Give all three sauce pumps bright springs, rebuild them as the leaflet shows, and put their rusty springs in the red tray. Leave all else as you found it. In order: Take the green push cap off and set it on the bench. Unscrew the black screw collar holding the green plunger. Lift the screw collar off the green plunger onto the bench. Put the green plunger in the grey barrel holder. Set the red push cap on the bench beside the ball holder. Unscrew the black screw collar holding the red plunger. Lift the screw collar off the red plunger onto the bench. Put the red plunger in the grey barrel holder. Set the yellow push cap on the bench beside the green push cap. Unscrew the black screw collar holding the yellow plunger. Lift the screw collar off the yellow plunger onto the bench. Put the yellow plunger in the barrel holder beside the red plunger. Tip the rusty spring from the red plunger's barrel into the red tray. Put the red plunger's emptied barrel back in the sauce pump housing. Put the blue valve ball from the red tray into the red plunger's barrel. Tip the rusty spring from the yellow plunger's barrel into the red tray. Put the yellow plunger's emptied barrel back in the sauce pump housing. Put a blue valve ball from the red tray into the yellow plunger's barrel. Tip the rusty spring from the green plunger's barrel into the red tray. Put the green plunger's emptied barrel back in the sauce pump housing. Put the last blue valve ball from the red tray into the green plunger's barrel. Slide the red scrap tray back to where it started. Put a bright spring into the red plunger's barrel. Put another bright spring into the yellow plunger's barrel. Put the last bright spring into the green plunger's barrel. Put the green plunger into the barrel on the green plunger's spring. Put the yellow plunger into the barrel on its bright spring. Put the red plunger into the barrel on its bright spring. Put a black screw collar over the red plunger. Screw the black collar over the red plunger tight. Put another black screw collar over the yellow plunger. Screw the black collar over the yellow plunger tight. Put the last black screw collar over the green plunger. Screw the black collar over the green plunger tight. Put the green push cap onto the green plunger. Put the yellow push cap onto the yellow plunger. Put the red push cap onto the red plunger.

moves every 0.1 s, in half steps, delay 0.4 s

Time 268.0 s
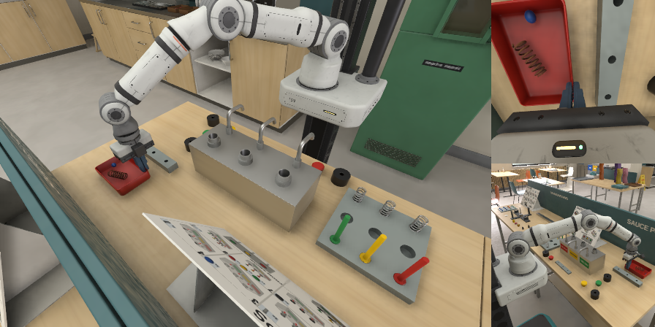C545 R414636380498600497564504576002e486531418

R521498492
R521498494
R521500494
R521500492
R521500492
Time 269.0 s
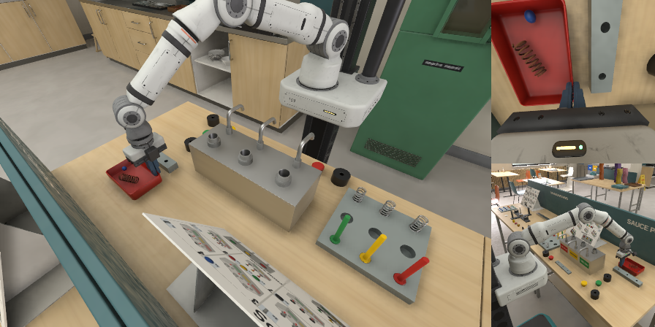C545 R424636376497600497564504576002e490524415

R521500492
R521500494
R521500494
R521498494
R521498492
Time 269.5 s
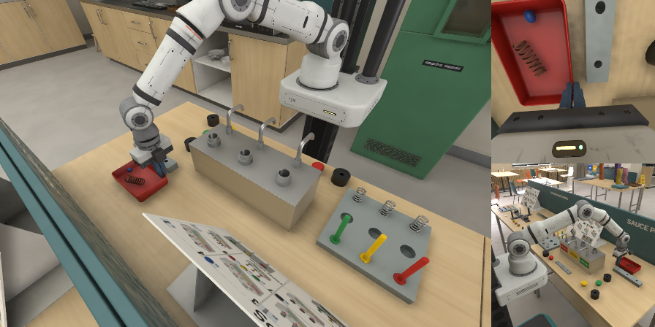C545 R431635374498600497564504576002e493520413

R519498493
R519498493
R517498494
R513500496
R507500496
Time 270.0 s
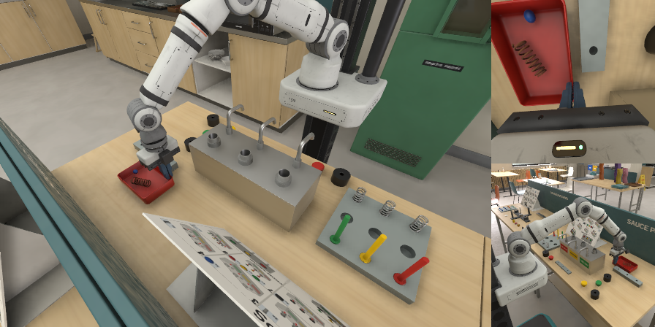C545 R436636372498600497564504576002e496517412

R504498498
hold
hold
hold
R498500501500500500534
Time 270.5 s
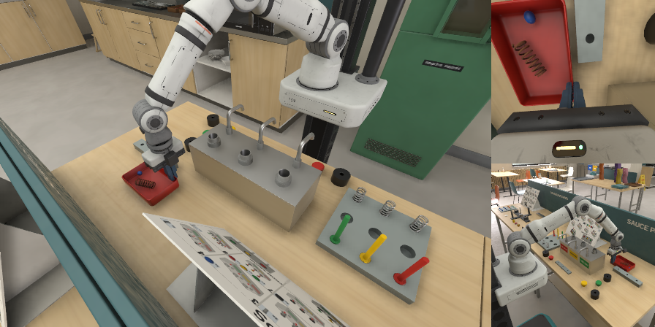C545 R440635371498600497564504576002e497516411

hold
hold
hold
hold
hold
hold
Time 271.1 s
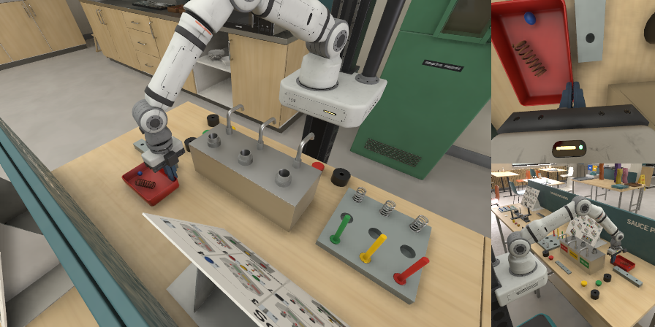C545 R440635371498600497564503576008e497516411

hold
R501490502
R501476502
R496466502
R492464502
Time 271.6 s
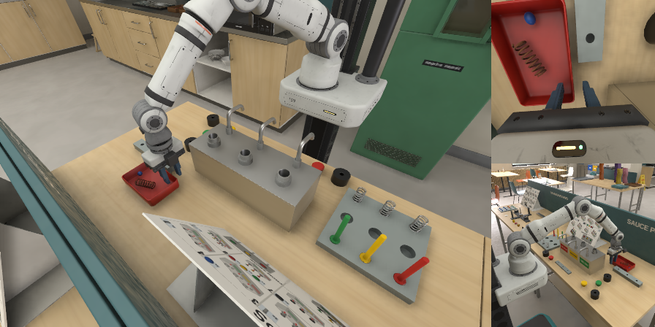C545 R440636371498600497564503576036e497516411

R479472506
R456484511
R437494518
R425498519
R420500519
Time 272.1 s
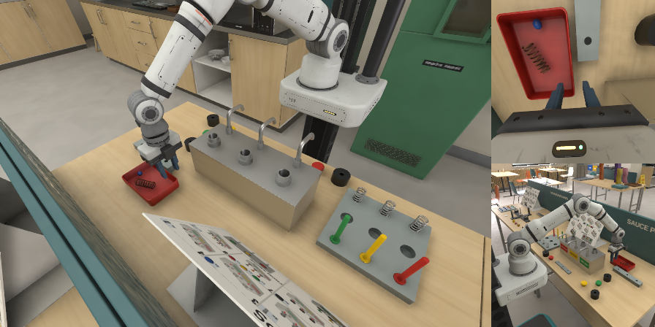C545 R437628371498600497564504576036e498512413

R420502519
R432506516
R450508511
R470510506
R487512504
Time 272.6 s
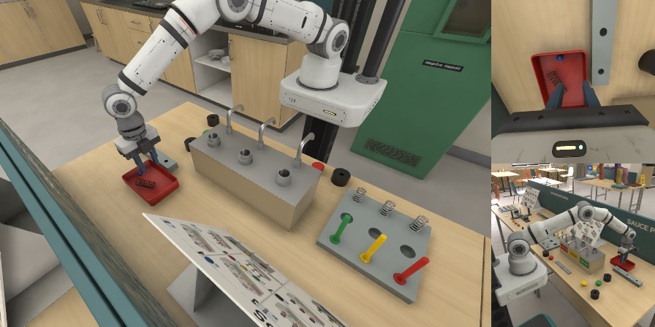C545 R420627376498600497564503576036e491521416

R495512503
hold
hold
hold
R500508500500500500490
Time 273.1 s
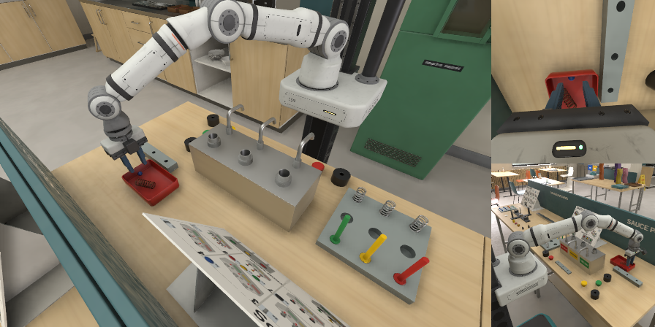C545 R410630378498600497564503576036e485534418

R497518499
R497524499
R497524499
R500522500
R500520500
R500518500
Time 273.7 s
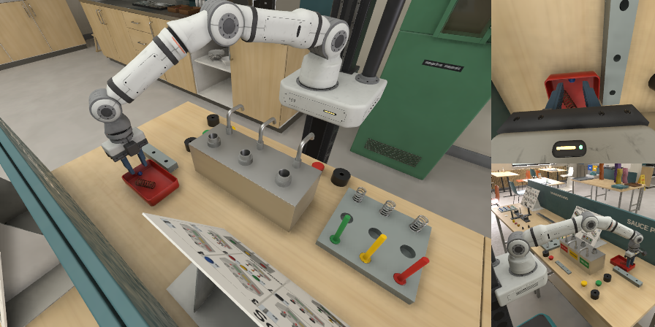C545 R410632378498600497564503576034e485536418

R502518499
hold
R500502500
hold
R501500502500500500483
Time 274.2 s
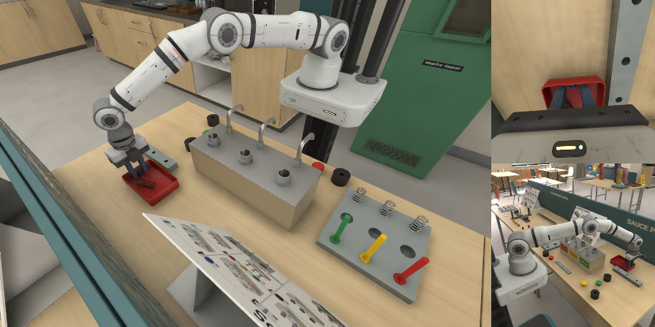C545 R409638378498600497564503576026e484541417

hold
hold
hold
hold
hold
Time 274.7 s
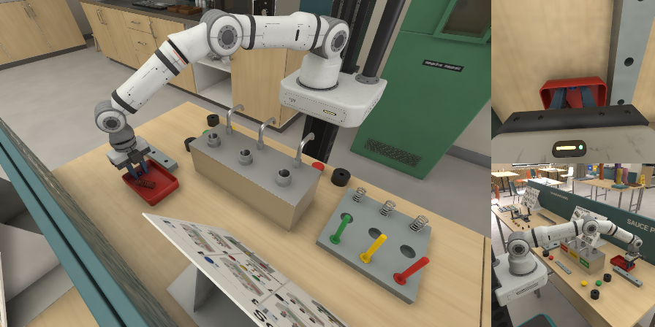C545 R410640378498600497564503576026e484542417

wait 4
R499500498
hold
R500502500
hold
hold
R502486499
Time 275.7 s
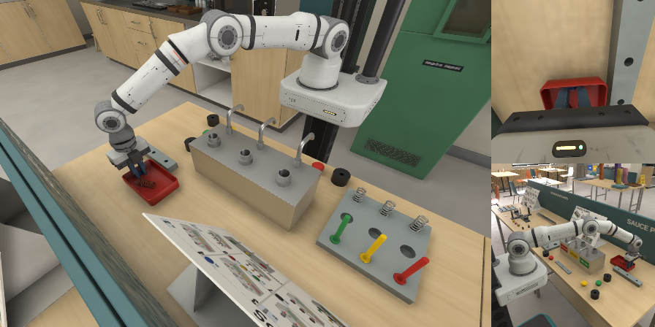C545 R409640378498600497564503576014e484542417

R503470496
R503452496
R507444496
R521438494498496496500
R542440490496492491500
R563438487494486487500
R577438484493484486500
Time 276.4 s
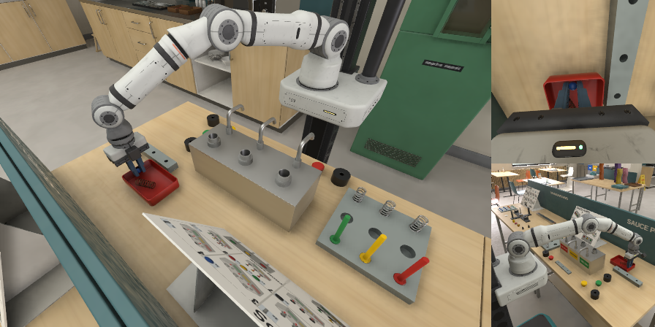C545 R410634377498600497564503576014e485538417

R580438485490484485500
R578438486490482485500
R576438487492482484500
R579438483492484484500
R582446482492484484500
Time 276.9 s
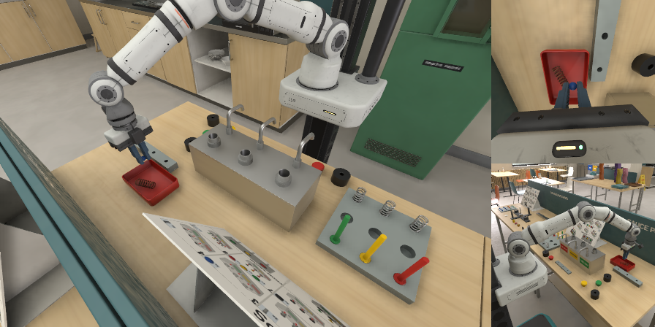C545 R422618374506600493557502582014e491519418

R584454481494484483500
R584464476495486485500
R586474475494488487500
R588482474495490489500
R589488472497492490500
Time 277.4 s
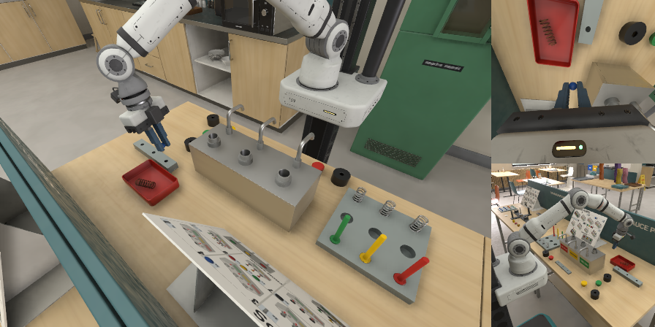C545 R446601369522597487543503590014e503500419

R590494471497492490500
R594498469497492490500
R597498470498492492500
R597500470498492492500
R594498469497492490500
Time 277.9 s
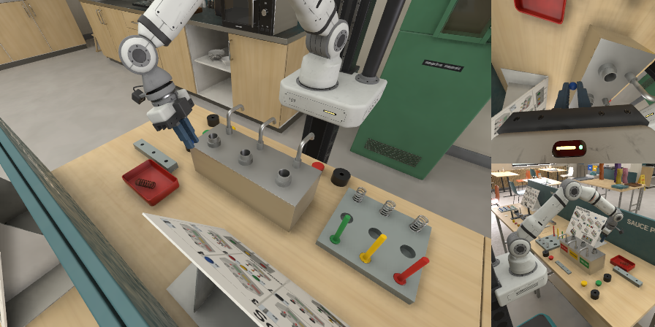C545 R470595362533593486534502594014e513491417

R594498469497492490500
R592498470498492492500
R593500472498492492500
R592500470497494490500
R588500470497494490500
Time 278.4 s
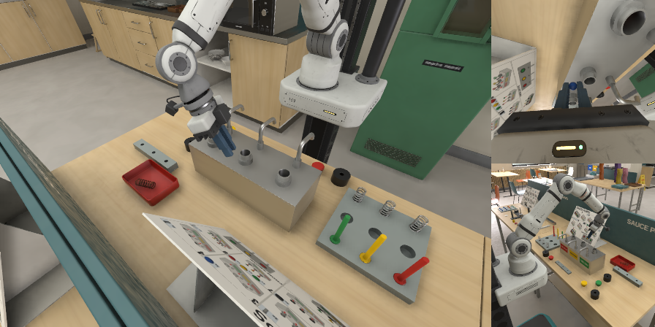C545 R496595354542590487527502596014e523486412

R571502476497494495500
R550506484498496496500
R527514491
R512520496
R504522498499500498500
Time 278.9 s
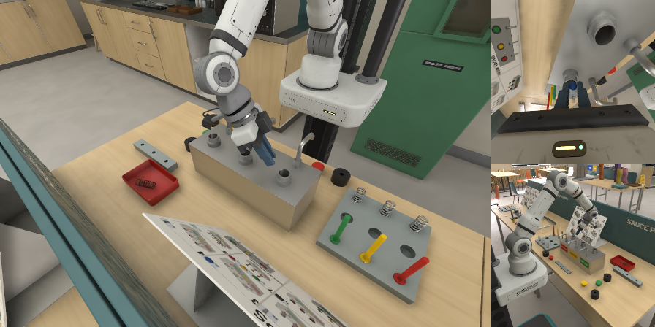C545 R518595346548587488521502598014e531484409

R503520501
R501514502
R500504500
hold
hold
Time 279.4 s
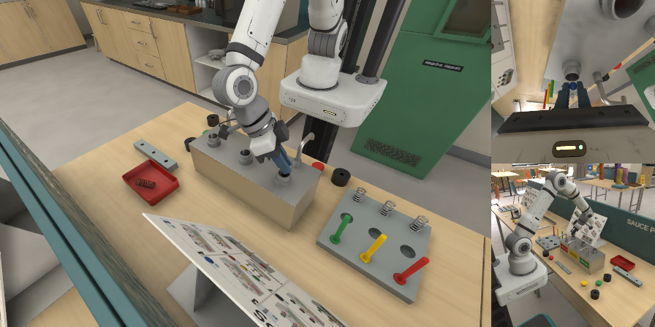C545 R526600344551585488519502598014e533486405

R500500500500500500534
hold
hold
hold
hold
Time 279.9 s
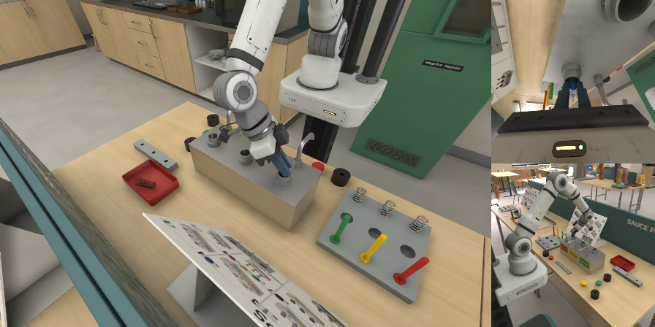C545 R526601344551585488519502598014e533486405

hold
hold
hold
hold
hold
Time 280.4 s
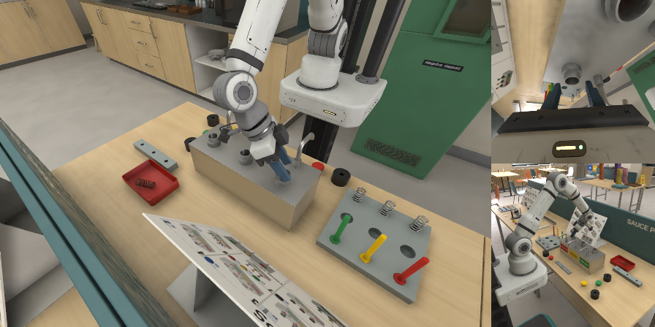C545 R526601344551585488519502598048e533486405

hold
hold
hold
hold
hold
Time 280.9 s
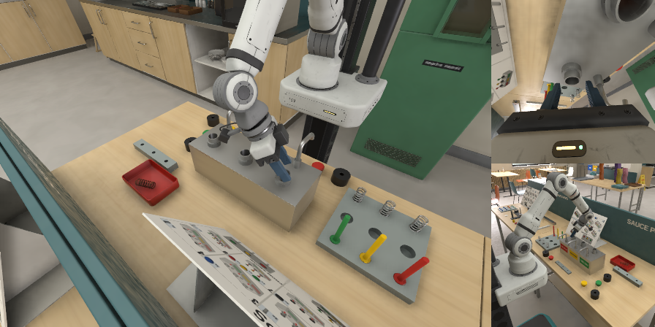C545 R526601344551585488519502598048e533486405

R492488506500500496500
R483476515498500487500
R472478525497500479500
R464486531496500473500
R459488534495500471500
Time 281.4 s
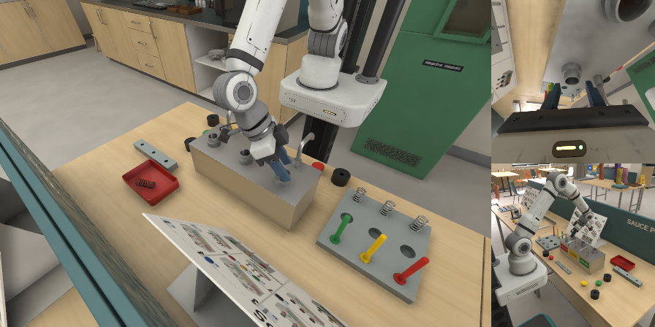C545 R526601344551585488519502598048e532486405

R458488536495500471500
R459488538497500470500
R460490536496500469500
R459492534497500470500
R462496532496500473500
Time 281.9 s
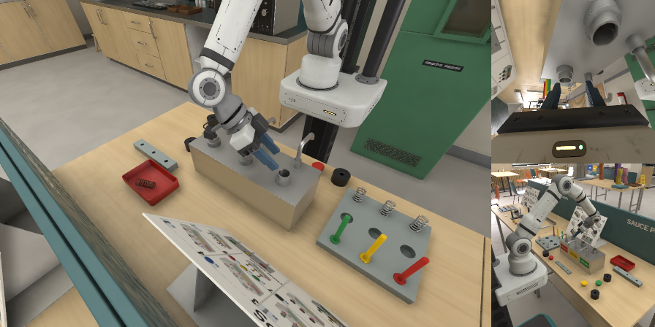C545 R517596351568572485520502598048e521491409

R472510525496500478500
R479526517498500483500
R486532512499498489500
R491532509498500492500
R496528504
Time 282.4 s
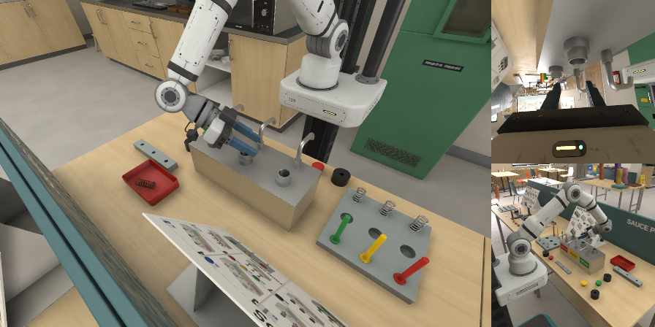C545 R507594360583553483520500598048e509499411

R498524501
R500514500
R500504500
R500500500
hold
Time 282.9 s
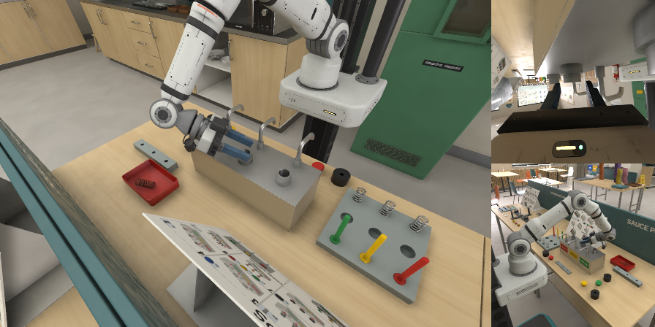C545 R503602363588544482520500598048e502509410

R500500500500500500485
R500502500
hold
R500502500
hold
R501502502
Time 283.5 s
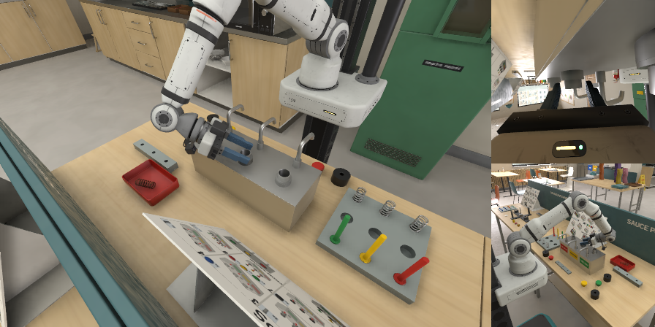C545 R503604363588544482520500598046e501510410

R501504502
hold
R500504500
hold
hold
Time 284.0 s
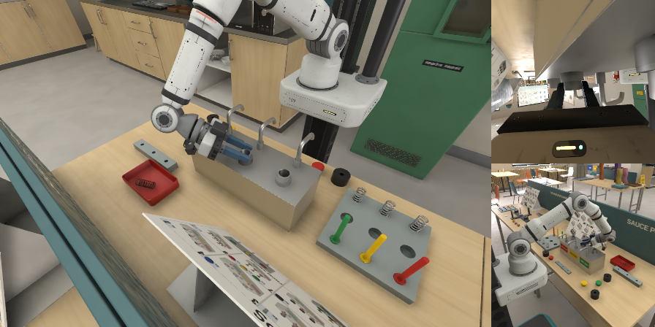C545 R503604363588544482520500598033e501510410

R500504500500500500467
hold
hold
hold
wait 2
R502496499
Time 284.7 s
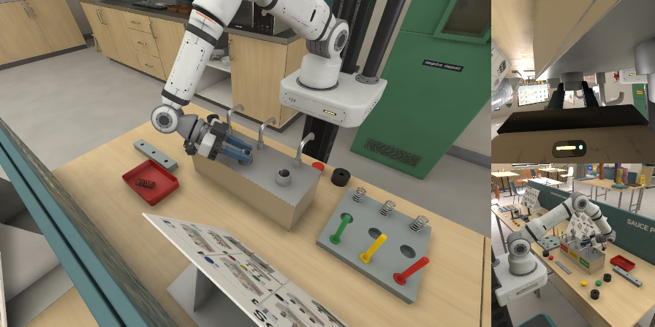C545 R503604363588543482520500598032e501511410

R502488499
R500474500
R501464502
R498454501
R498446501
R499442503
R499444503
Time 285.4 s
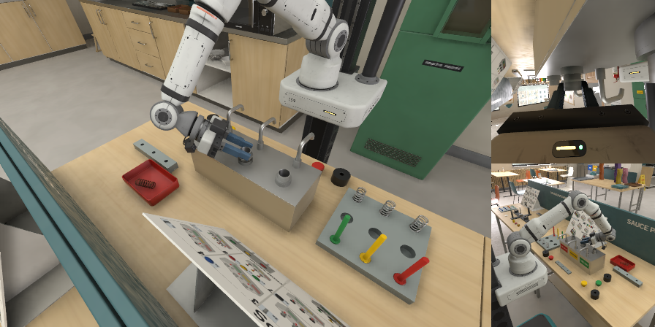C545 R503601363588544482520500598032e502509410

R499446503
R499444503
R501444502
R502444499
R499446498
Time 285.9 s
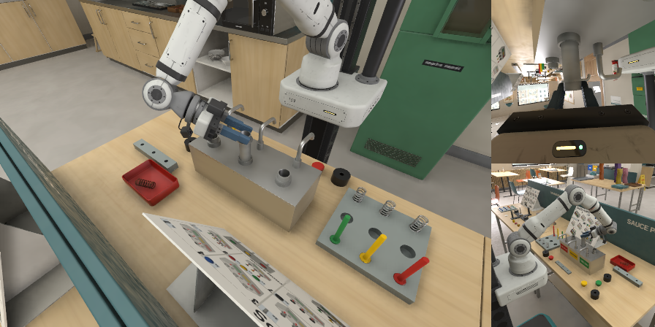C545 R503586363588543482520500598032e507499414

R496450500501500502500
R481466503502502508500
R465484506504504513500
R450498507505508520500
R439508508505508524500
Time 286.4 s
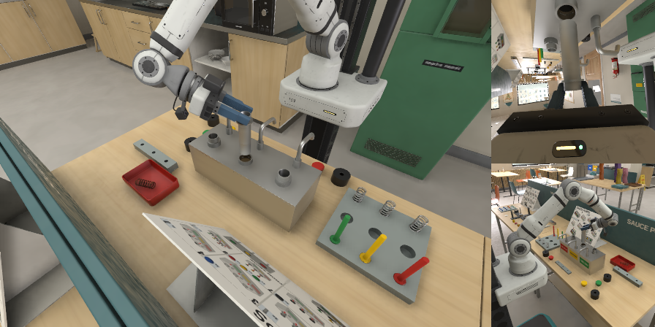C545 R503573363588544482520500598032e510493417

R437510509506508526500
R436508507506510526500
R437508509506510526500
R440508510509510527500
R439508508509510527500
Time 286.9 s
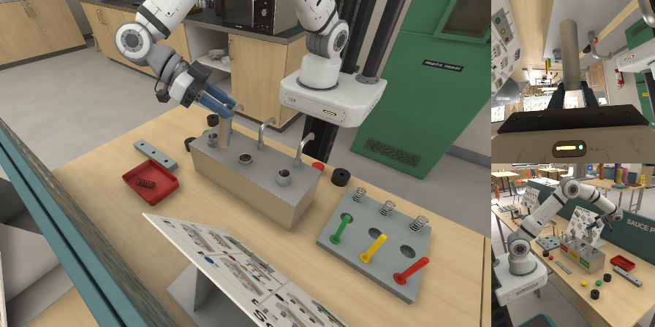C545 R491571364578559480526499597032e511490421

R438510506507508528500
R441514507508508525500
R445516505508508525500
R449518505509508527500
R453518505511508526500
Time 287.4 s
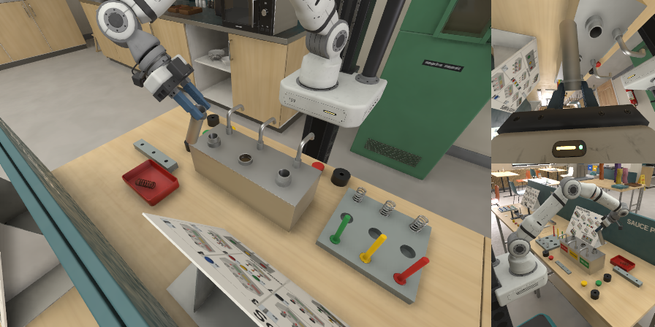C545 R474573367559578478535500594032e509490423

R457522503512508525500
R458526501513508527500
R461528502513508527500
R462526503512506525500
R462528503514506524500
